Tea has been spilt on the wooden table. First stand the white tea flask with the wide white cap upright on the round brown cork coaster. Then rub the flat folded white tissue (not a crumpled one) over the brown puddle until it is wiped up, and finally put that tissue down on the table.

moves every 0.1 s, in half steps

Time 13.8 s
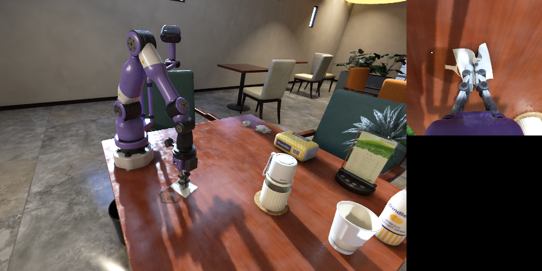C527 R490606370500600500572500569001

R479504480
R466504472
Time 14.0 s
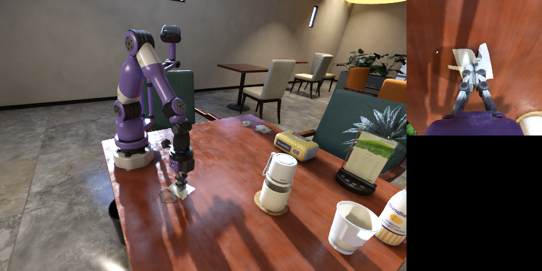C527 R488606368500600500572500569001

R459504465
R457504459
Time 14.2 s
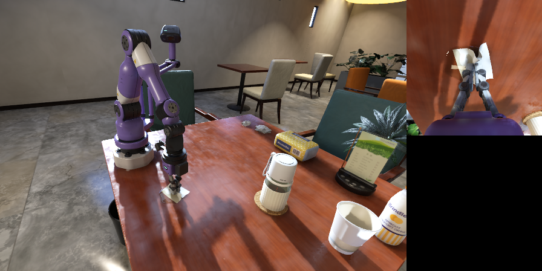C527 R484606364500600500572499569001

R454504457
R456504457
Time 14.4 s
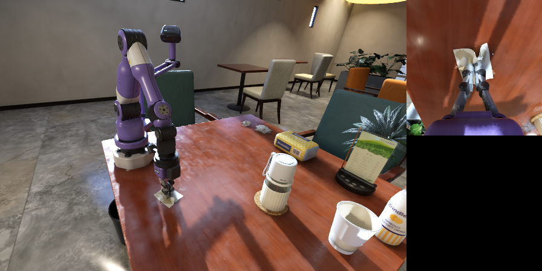C527 R478606359500600500572499569001

R463504458
R475504459
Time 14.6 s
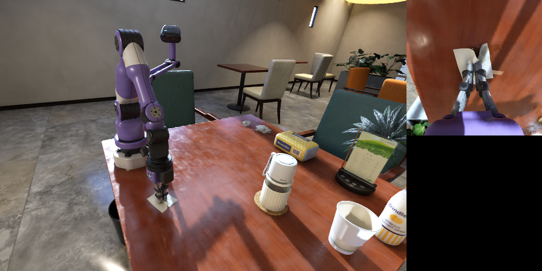C527 R475606354500600501572499569001

R487504461
R511504476
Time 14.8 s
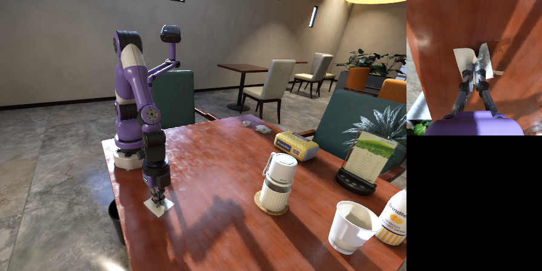C527 R474606350500600501573500569001

R532504498
R542504517
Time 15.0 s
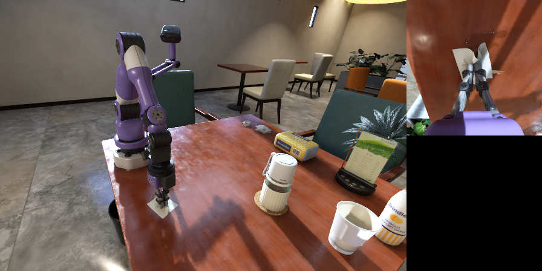C527 R477606351499600500573501569001

R544504529
R547504539
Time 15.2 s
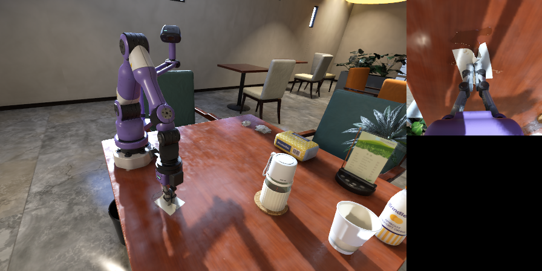C527 R483606354499600499573501569001

R546504545
R540504547502500498500
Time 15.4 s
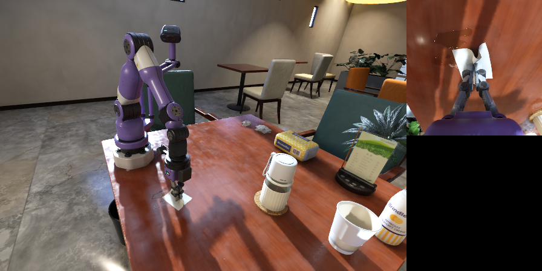C527 R488606359499600499573501569001

R532504548
R517504552
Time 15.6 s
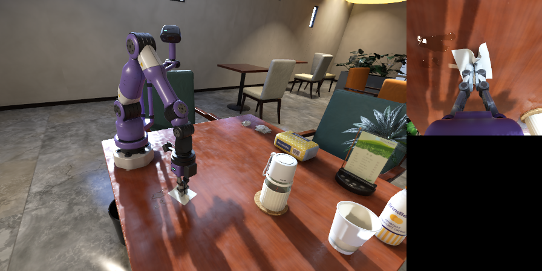C527 R490606363500600499573501569001

R499504555
R473504540
